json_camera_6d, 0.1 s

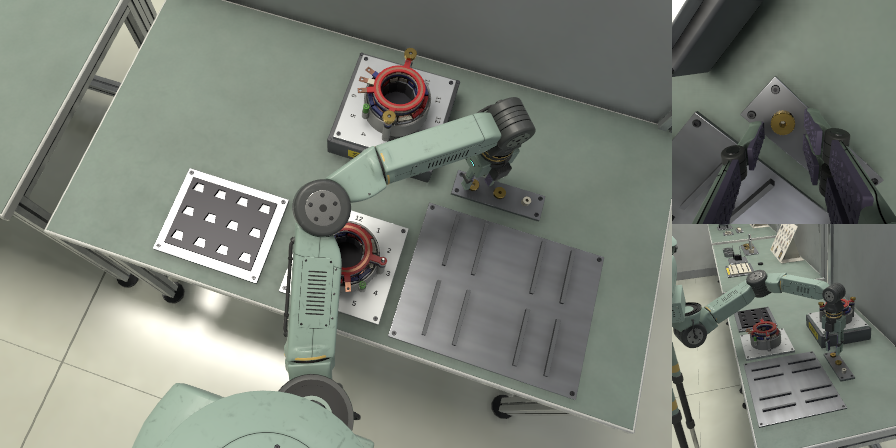R 304 -98 1230, 0 31 95, 91 -40 13, 38. Base. Camera 1193, 0 -31 -95
{"arm": {"position": [0.304, -0.098, 1.230], "rotation": [-0.416, -0.863, 0.288, 0.909, -0.396, 0.128], "gripper": 0.038}, "base": [0.000, 0.000, 0.000]}

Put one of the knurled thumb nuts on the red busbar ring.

{"arm": {"position": [0.303, -0.093, 1.245], "rotation": [-0.416, -0.862, 0.289, 0.909, -0.396, 0.127], "gripper": 0.038}, "base": [0.000, 0.000, 0.000]}
